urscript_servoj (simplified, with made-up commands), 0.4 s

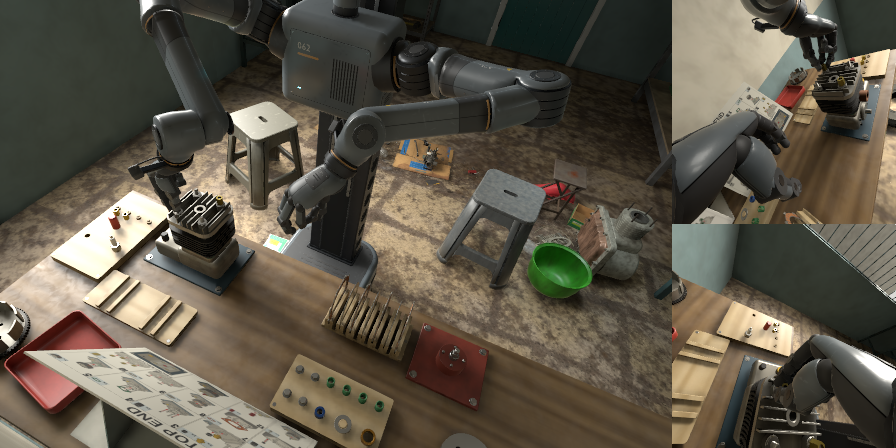R joints 112 45 -113 96 113 -87 170, 574 -141 201, 7 18 -98, -34 -92 -20, 3, tips 17 36 123, 24 51 123, 6 59 125, -14 43 56. L joints 76 90 -76 138 72 -47 40, 506 145 243, 0 0 -100, -83 56 0, 47, tips 17 -15 124, 26 -78 125, 6 -78 125, -13 -40 66. Torso joints 686. Base. Camera 1014 400 832, -65 -24 -72, -43 90 9
right: servoj([1.9584, 0.7873, -1.9663, 1.6709, 1.9665, -1.5213, 2.9686])
right: rq_move(247)
right: set_thumb([0.017, 0.036, 0.123])
right: set_index([0.024, 0.051, 0.123])
right: set_middle([0.006, 0.059, 0.125])
right: set_ring([-0.014, 0.043, 0.056])
left: servoj([1.3216, 1.5780, -1.3268, 2.4037, 1.2521, -0.8183, 0.7038])
left: rq_move(130)
left: set_thumb([0.017, -0.015, 0.124])
left: set_index([0.026, -0.078, 0.125])
left: set_middle([0.006, -0.078, 0.125])
left: set_ring([-0.013, -0.040, 0.066])
set_torso([0.686])
set_base([0.000, 0.000, 0.0000])

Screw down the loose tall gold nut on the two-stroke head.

right: servoj([1.9808, 0.9089, -2.0072, 1.8919, 1.6605, -1.3559, 2.4809])
right: rq_move(231)
right: set_thumb([0.017, 0.032, 0.122])
right: set_index([0.024, 0.055, 0.123])
right: set_middle([0.006, 0.064, 0.125])
right: set_ring([-0.013, 0.043, 0.056])
left: servoj([1.3195, 1.5764, -1.3282, 2.4045, 1.2466, -0.8178, 0.7070])
left: rq_move(129)
left: set_thumb([0.016, -0.015, 0.124])
left: set_index([0.026, -0.079, 0.125])
left: set_middle([0.006, -0.079, 0.125])
set_torso([0.687])
set_base([0.000, 0.000, 0.0003])
